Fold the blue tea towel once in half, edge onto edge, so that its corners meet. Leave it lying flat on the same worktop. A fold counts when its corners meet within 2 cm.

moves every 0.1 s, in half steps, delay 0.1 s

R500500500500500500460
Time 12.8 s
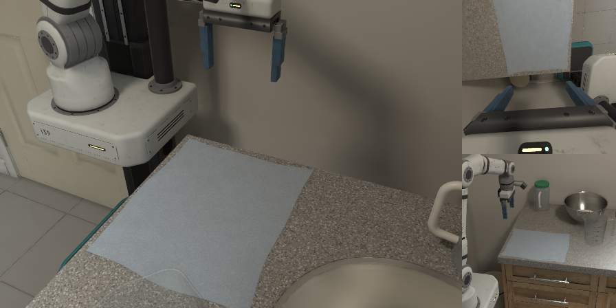C537 R505574403501600499409501541110e432489456

R491502492503500499460
R478502479507500497460
R463506462512502493460
R449508450515504491460
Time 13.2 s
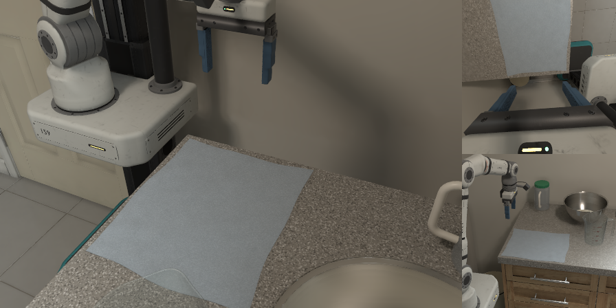C537 R501575399503600504409501542087e430489454

R441514440518502490460
R439516437520502491468
R437520436520502491500
R435522434519504489500
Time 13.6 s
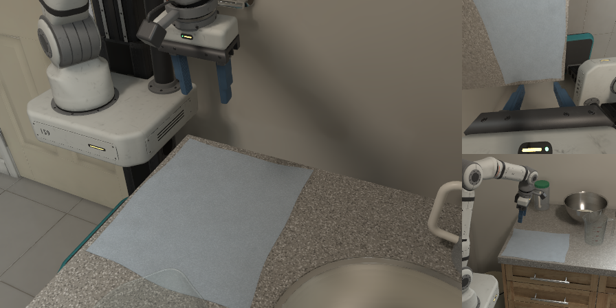C537 R489578388509598516410501544055e428490449

R434524436519504489500
R436526437520502491500
R439528437520502491500
R439532437521504490500
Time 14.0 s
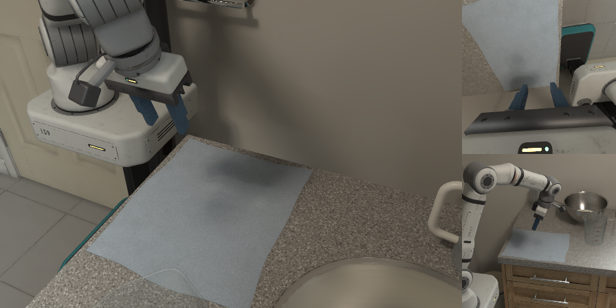C537 R473584372518593532411502546046e426495432

R437534438522504488500
R439538439522502488500
R444540440524502489500
R444544443525504487500
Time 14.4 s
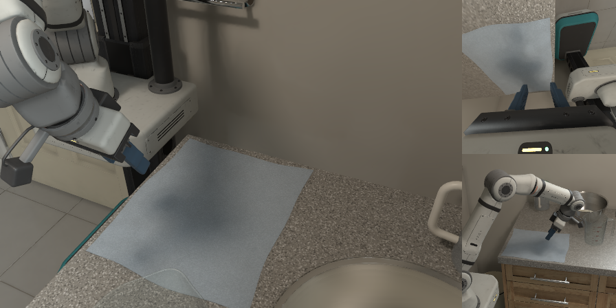C537 R461591361526585545412502548046e424502419

R446546446528504487500
R452548452529504485500
R466548464529504485500
R481544478528504487500
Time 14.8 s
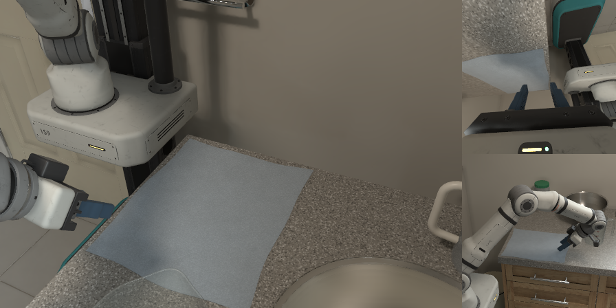C537 R450603349537569562414501551046e418521396

R490528489520504491500
R497512498508502495500
hold
hold
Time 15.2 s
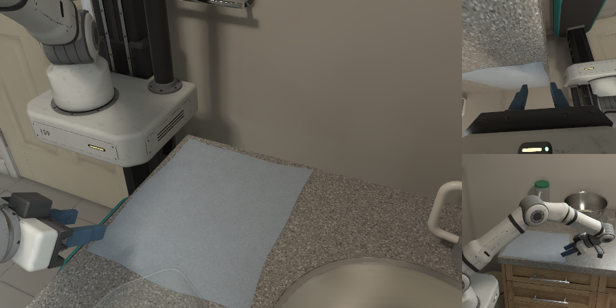C537 R448606348541562567415500552046e416527391

R503504499500500500488
R509520501
R515538503
R514548504
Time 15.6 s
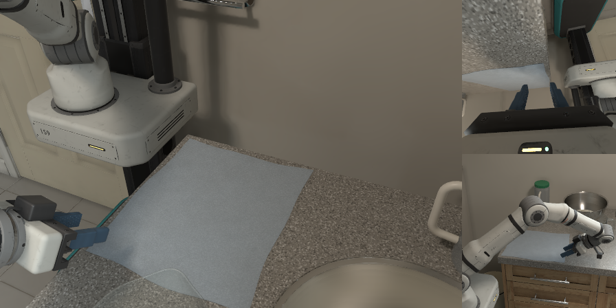C537 R450609348541562567415500552040e417528391

R509548504
R503540502
R503530499
R501516498
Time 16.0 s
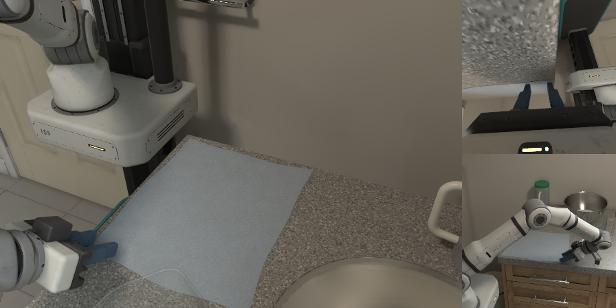C537 R452618348541561567415500552034e418533387

R501512498499500502490
R504512498
R506512499499500502490
R506512499499500502490
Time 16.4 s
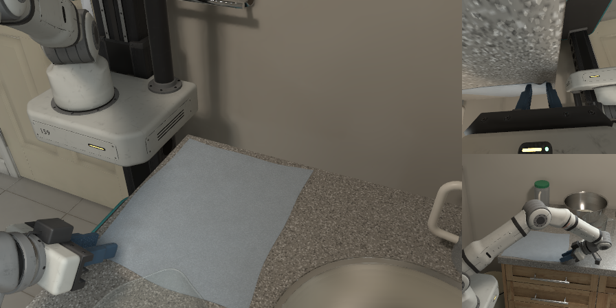C537 R452618348541561567415500552024e418533387

R506512499499500502490
R507512497499500502490
R507512497499500502492
R503512499499500502495
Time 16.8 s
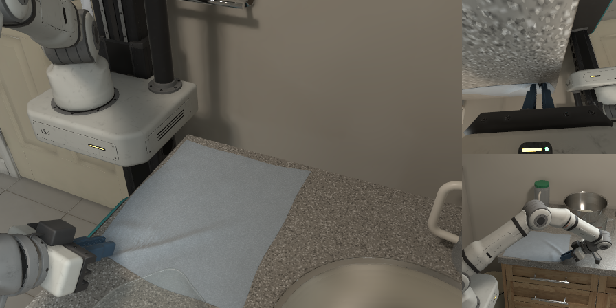C537 R453618348541561568415500552008e419534387

R504510500496500502500
R507498507488500507500
R509484513481500511500
R510472521476500515500
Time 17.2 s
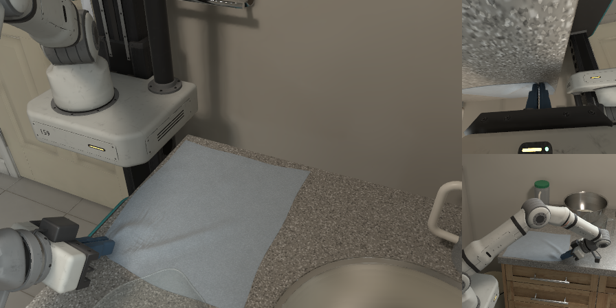C537 R454618348539565565414500552002e419532388

R509468523473500516500
R509472523473500516500
R510474525473500516500
R510476528474500514500
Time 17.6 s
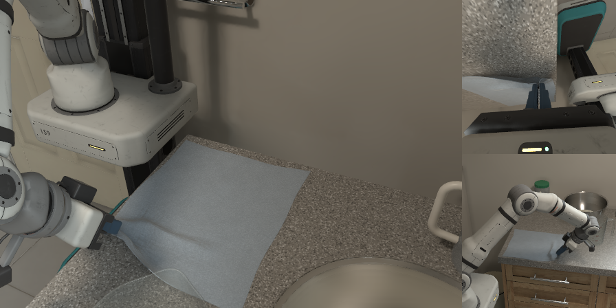C537 R456612353531580551415500552002e422518400

R512478526477500514500
R506488516486500510500
hold
hold
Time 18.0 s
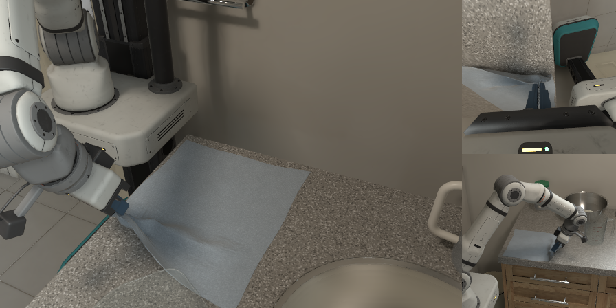C537 R458608357524589539415500552002e424507411

hold
hold
R506492513488500507500
R510484528477500514500
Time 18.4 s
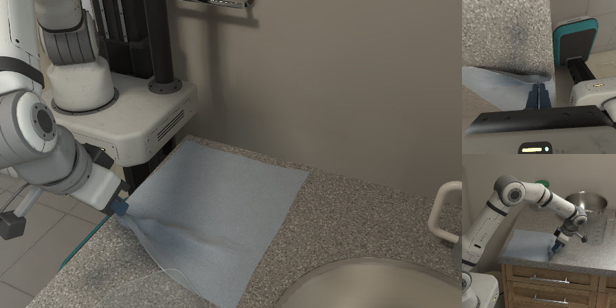C537 R458608357523589539415500552002e424507411

R516476541470500517500
R515480543469500518500
R515484543468500520500
R517484544468498520500
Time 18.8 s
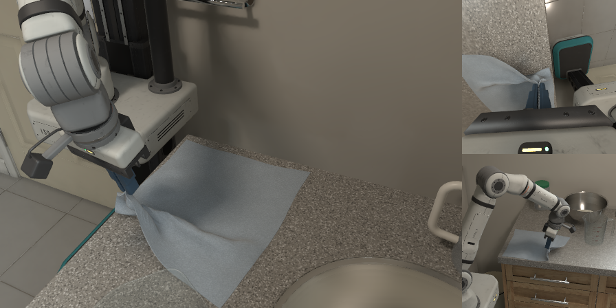C537 R461604367509598516415500552002e426496430

R517486547466498519500
R517490547466500519500
R517490547468500520500
R517492547468500520500
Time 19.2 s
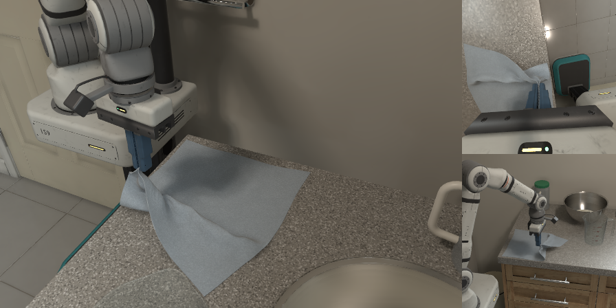C537 R466601377495599491414500551002e426490446

R517496547468500520500
R517498547468500520500
R517500544469500518500
R515502543469500518500
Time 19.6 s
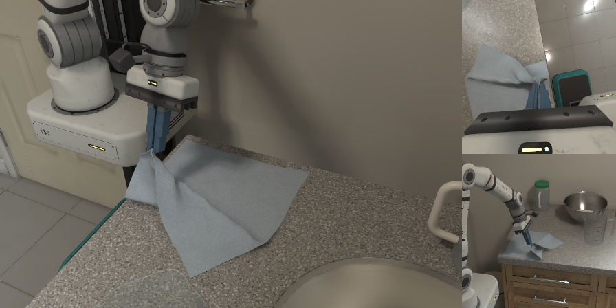C537 R470601387481593468414500551002e427488455

R515504543468500520500
R515506543466500519500
R514508540466500519500
R514510538466500519500
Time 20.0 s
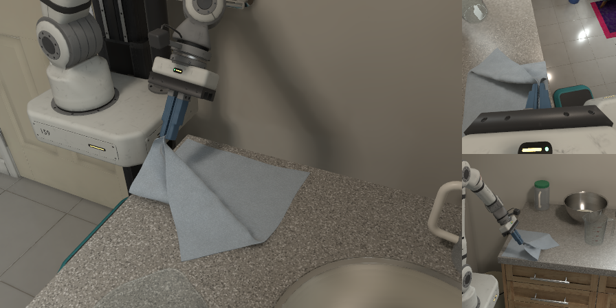C537 R473602396469579447414500551002e434489459

R515514536469500518500
R514516533469500518500
R513516532466500519500
R512518529466500519500
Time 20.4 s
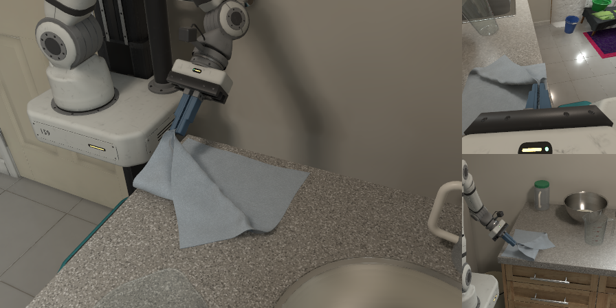C537 R476605404459559431414500551002e449494460

R510522525466500519500
R508524522469500518500
R509526520469500518500
R508526517469500518500
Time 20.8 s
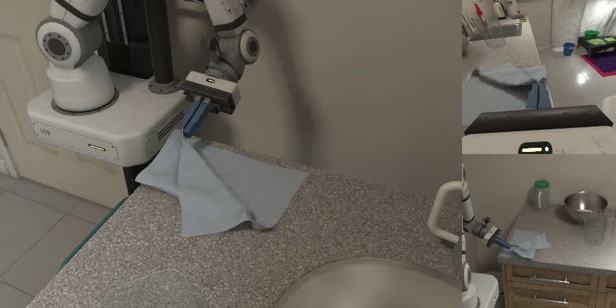C537 R478610409453538420414500551002e463502462

R506532513478500512500
R503534509
R500522504
R499506502500500500500
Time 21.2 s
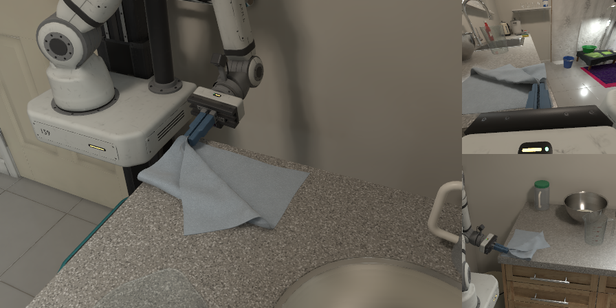C537 R479617411451524416414500551002e478514464

hold
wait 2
R500500500500500500526
hold
hold
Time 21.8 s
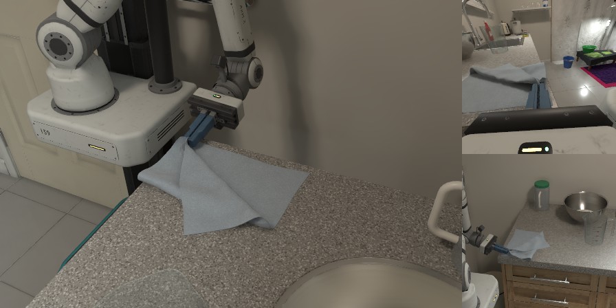C537 R479617411451524416414500551002e478514464

hold
hold
hold
hold
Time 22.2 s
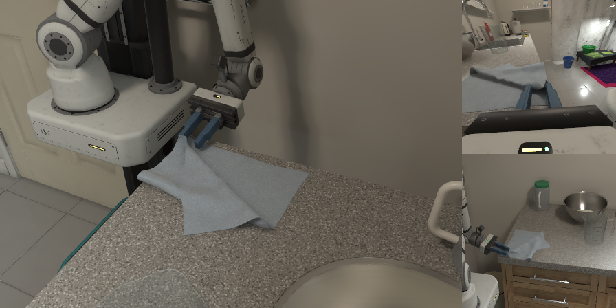C537 R479617411451524416414500551028e478514464

hold
R503500507
R510500518
R517498530
R521492537
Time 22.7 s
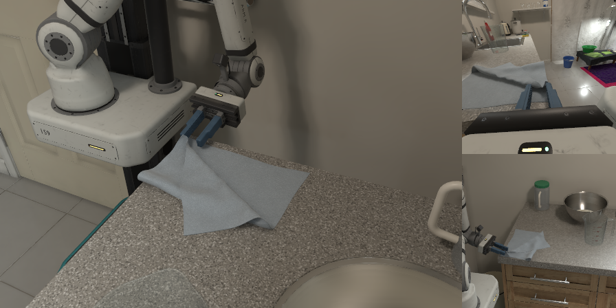C537 R481617414451524416414500551028e479514466

R522478529503502495517
R516460508511504483500
R511456490516506475500
R506466483520508470500
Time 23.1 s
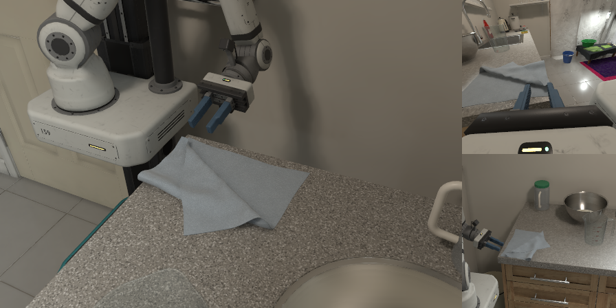C537 R485610418452535419415506553042e470506468

R505476482520510470500
R503480481520510470500
R502482478520508470500
R502484475518508469500
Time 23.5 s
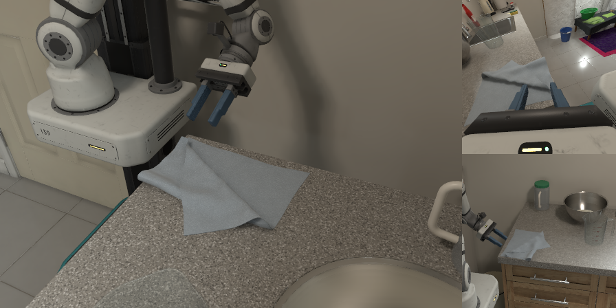C537 R486605414456554428421515559045e459499465

R501486472518508469500
R501488472521508468500
R501488469521508468500
R500488467520508470500
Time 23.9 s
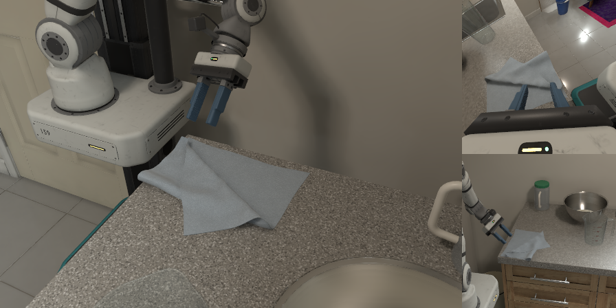C537 R486602408467572439429524567045e446493462

R498490466520508470500
R499492464520508470500
R499494464520508470500
R501494462520508470500
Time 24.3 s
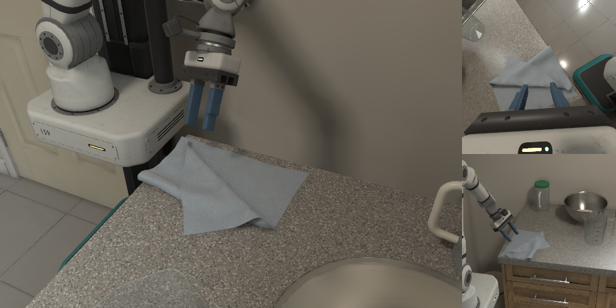C537 R486600400482586452440528574045e434489460

R499494461520508470500
R497496460518508469500
R498498458519510467500
R498500458521508468500
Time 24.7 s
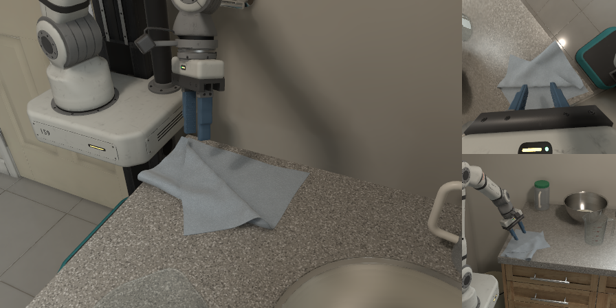C537 R486599391503595468453530583045e426488457

R498500458520508470500
R498502458520508470500
R498502458520508470500
R497504457518508469500
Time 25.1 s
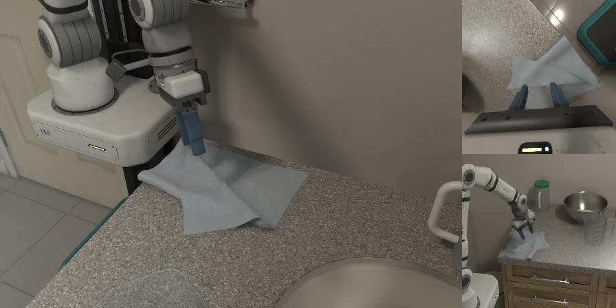C537 R485599382520596479463527589045e425488454

R497506457519508467500
R498506458519508467500
R498508458520508470500
R498510458520508470500
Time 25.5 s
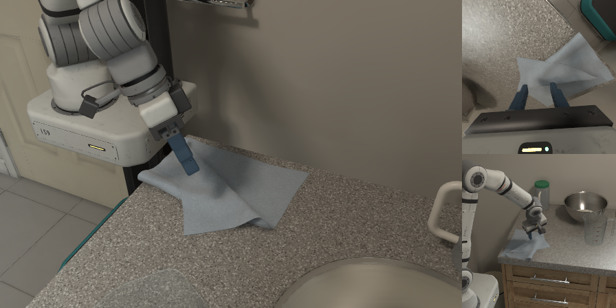C537 R484601373541591490475522594045e424490445

R498512458519508467500
R499512461519510467500
R498512463520510470500
R498514463520508470500
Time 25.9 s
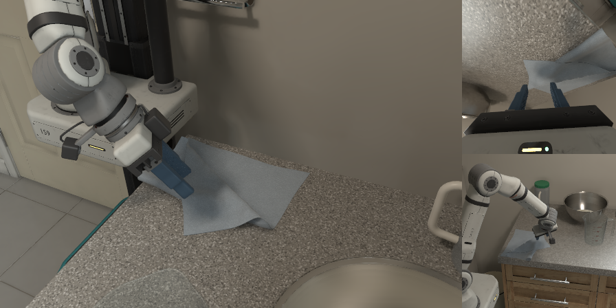C537 R483604364563578500486511598045e423496429

R498516463518508469500
R497518467518508469500
R498514477513506475500
R499508490508504488500
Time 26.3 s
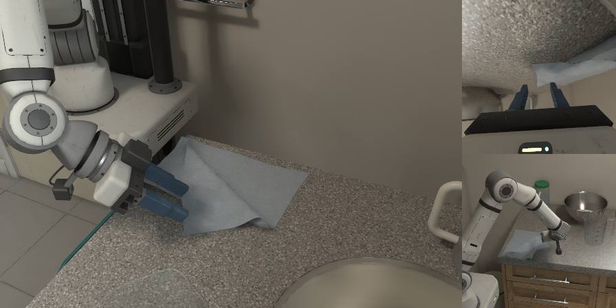C537 R482607357577564505492501600045e422502419

R501500498
hold
hold
R505518510499504502488
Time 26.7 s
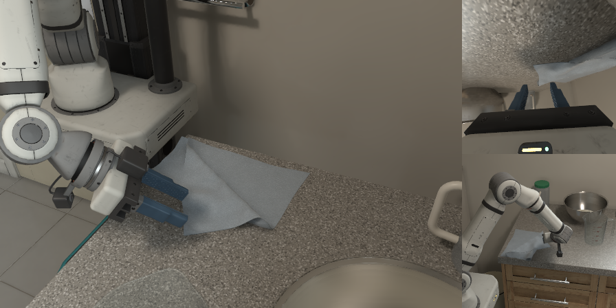C537 R482608356579561505493500600045e421504416

R512534522499506502500
R513542520500506500500
R509542513500506500500
R503540507
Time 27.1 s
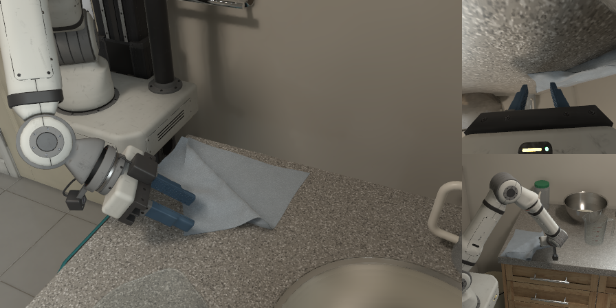C537 R484615360579562502497500600045e423505415

R502530504
R501516503
R500514504502500501490
R499514509
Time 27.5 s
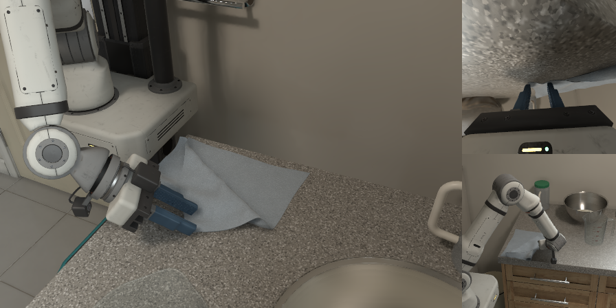C537 R485618360579561501498500600030e424507412

R500514512501500503490
R499514516
R500514514501500503492
R501514517502498504492
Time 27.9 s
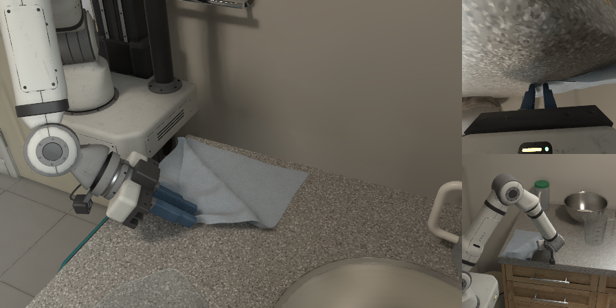C537 R484618362580560501499500600012e424506413

R500514514
R501514513
R501512513501498506500
R505500518500494514500
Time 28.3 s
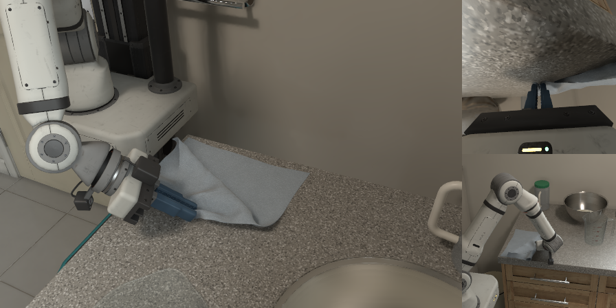C537 R484618364580560501498500600006e424505414

R508484524501488524500
R513474528499486531495
R513470525497484531500
R512474522497484531500
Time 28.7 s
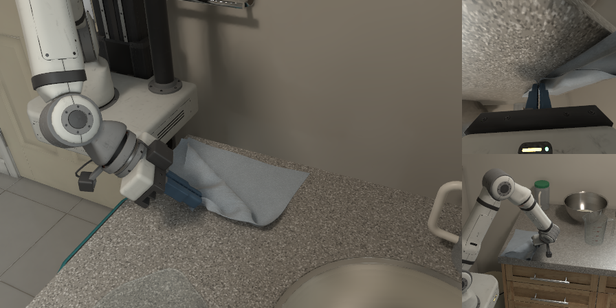C537 R487614370566575508489500599002e427500423

R510476521495484530500
R512478522495484530500
R511480519494486527500
R508488510496492517500
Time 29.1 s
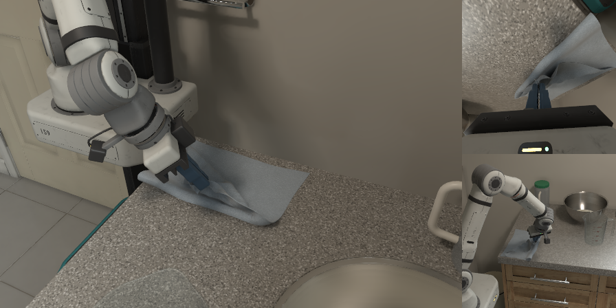C537 R489610374549586511479500598002e429497429

R502494504
hold
hold
R506494509497492512500
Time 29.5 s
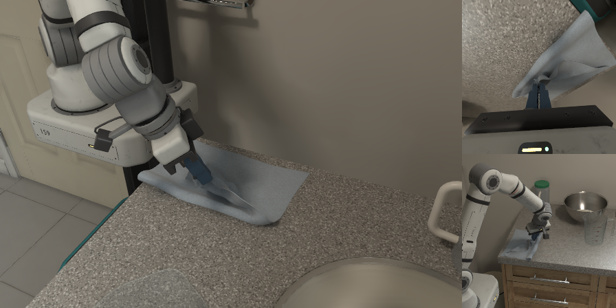C537 R490608375545589511477500597002e430496432

R512486518493486526500
R518480521490482534500
R519482519488482533500
R518484516487482532500
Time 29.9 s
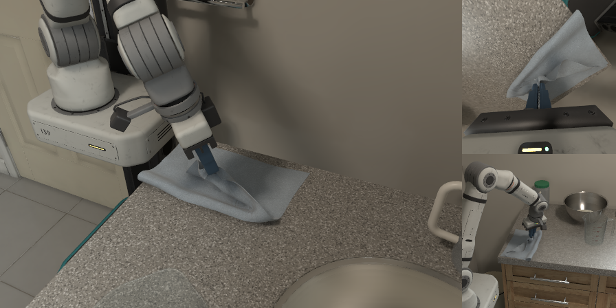C537 R493605378527596509467500594002e433495435

R520486517487482532500
R520488517486482534500
R519490515484482532500
R519492515483482530500
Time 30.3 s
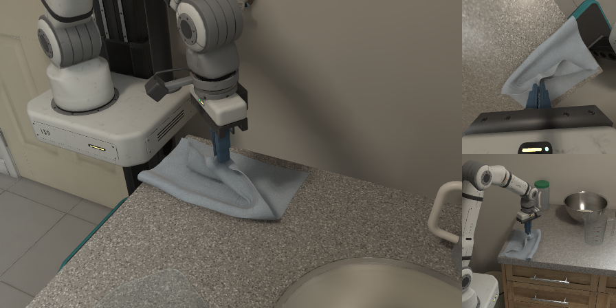C537 R497602382502600501455500589002e439496439

R519494515483482530500
R520496513482482529500
R521498511482482529500
R520500513480484527500
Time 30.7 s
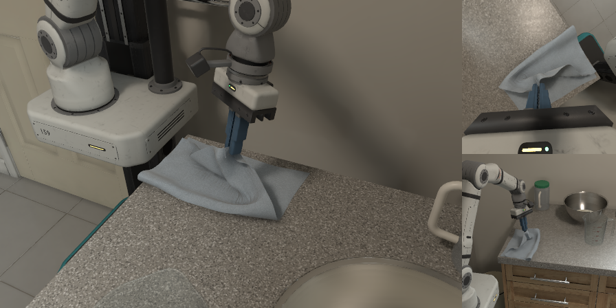C537 R502601385479597485442500582002e449499442

R521500511477484528500
R522502510477482528500
R521504509478482526500
R521508509477482525500
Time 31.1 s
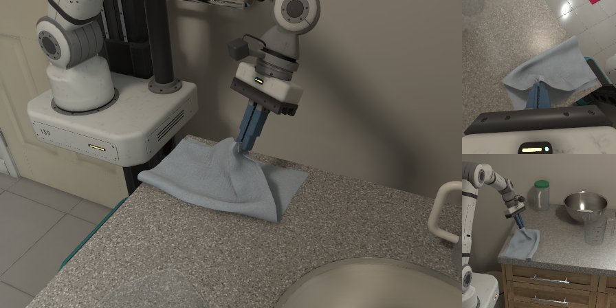C537 R507602387463587466433500574002e458503445

R521508509475482524500
R523510508475482524500
R522512507474482521500
R522514507474482521500
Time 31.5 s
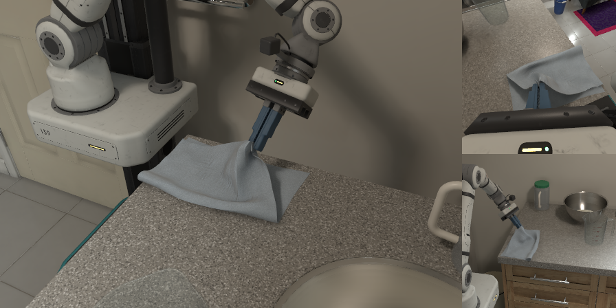C537 R511604389455573449425500566002e465507448

R521514509473482520500
R522516507471482519500
R522518507471482519500
R522520507471482519500
